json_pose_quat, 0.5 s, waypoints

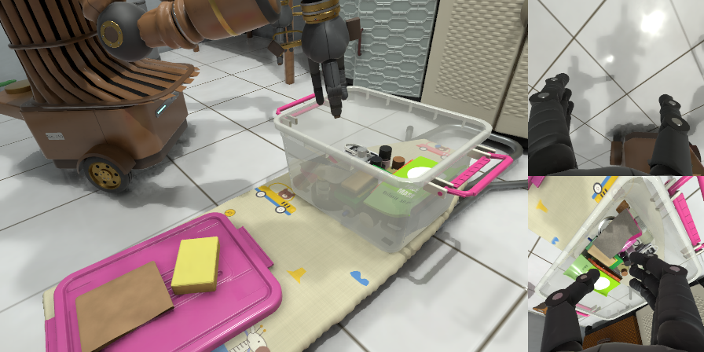R 612 -290 296, 15 6 -99, -11 99 4, 43, tips 0 -33 145, 23 28 147, 0 28 147, -23 27 147. L 459 237 248, 0 0 -100, 0 -100 0, 126, tips 0 76 145, 23 -74 147, 0 -74 147, -23 -74 147. Camera 594 -877 539, -18 80 -57, 98 15 -9
{"right": {"position": [0.612, -0.290, 0.296], "rotation": [0.078, -0.055, 0.995, 0.023], "gripper": 0.043, "thumb": [0.000, -0.033, 0.145], "index": [0.023, 0.028, 0.147], "middle": [0.000, 0.028, 0.147], "ring": [-0.023, 0.027, 0.147]}, "left": {"position": [0.459, 0.237, 0.248], "rotation": [0.000, -1.000, 0.000, 0.000], "gripper": 0.126, "thumb": [0.000, 0.076, 0.145], "index": [0.023, -0.074, 0.147], "middle": [0.000, -0.074, 0.147], "ring": [-0.023, -0.074, 0.147]}}

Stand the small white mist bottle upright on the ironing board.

{"right": {"position": [0.667, -0.234, 0.231], "rotation": [0.068, -0.068, 0.995, 0.023], "gripper": 0.040, "thumb": [0.000, -0.030, 0.145], "ring": [-0.023, 0.028, 0.147]}}
